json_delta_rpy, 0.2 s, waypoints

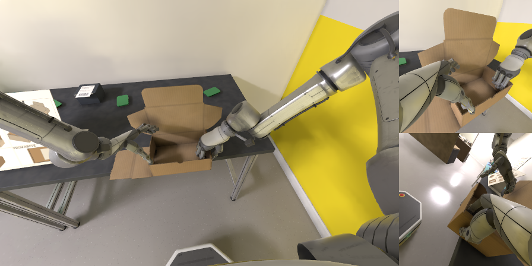R 482 -104 898, -1 5 -100, -6 100 5, 11, tips 17 38 132, 24 66 135, 8 65 134, -11 63 131. L 485 106 981, -13 -63 -77, -96 26 -5, 104, tips 12 -14 137, 25 -142 112, 3 -143 112, -13 -141 111. Base. Camera 134 -12 1451, 66 -10 -75, -15 -99 0

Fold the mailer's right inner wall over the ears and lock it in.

{"right": {"position": {"x": 8.5, "y": -1.7, "z": -2.0}, "rotation": {"roll": 0.0, "pitch": 0.0, "yaw": 2.2}, "grip": 0.00, "thumb": {"thumb_x": -6.9, "thumb_y": 30.4, "thumb_z": -14.1}, "index": {"index_x": -2.4, "index_y": -21.4, "index_z": -9.0}, "middle": {"middle_x": -1.7, "middle_y": -13.8, "middle_z": -7.3}, "ring": {"ring_x": 0.0, "ring_y": -3.1, "ring_z": -1.3}}, "left": {"position": {"x": 3.0, "y": 4.6, "z": 4.1}, "rotation": {"roll": 4.2, "pitch": -5.2, "yaw": -10.2}, "thumb": {"thumb_x": -0.3, "thumb_y": 0.0, "thumb_z": 0.1}, "middle": {"middle_x": 0.0, "middle_y": 0.1, "middle_z": 0.1}, "ring": {"ring_x": 0.2, "ring_y": 0.0, "ring_z": -0.4}}, "base": {"forward": -0.1, "left": -0.1, "turn_left": 0.0}}
